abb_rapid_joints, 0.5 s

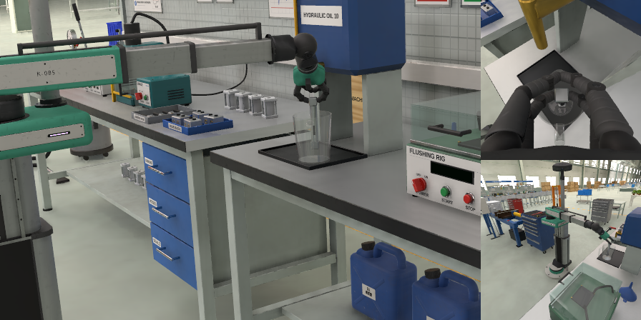R joints -76 164 196 44 -72 18, 118 930 211, -56 47 -68, 64 77 0, 0, tips 18 -5 146, 18 5 146, -18 18 146, -18 -16 146. Torso joints 899. Camera 2078 -405 610, -85 46 -24, 49 87 -7
MoveAbsJ [-75.8,164.1,196.2,44.0,-71.5,18.0], vmax, fine, tool0;
g_MoveTo 0.0;
Set_thumb [18.3,-4.8,145.6];
Set_index [18.4,4.6,146.1];
Set_middle [-18.4,17.8,146.1];
Set_ring [-18.4,-15.7,146.1];
Set_torso [898.9];

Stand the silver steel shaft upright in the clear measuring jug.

MoveAbsJ [-75.6,163.3,195.4,45.1,-71.4,17.5], vmax, fine, tool0;
Set_thumb [18.3,17.1,132.4];
Set_index [18.4,-28.0,123.5];
Set_middle [-18.4,-16.2,127.8];
Set_ring [-18.4,18.5,127.5];
Set_torso [860.8];
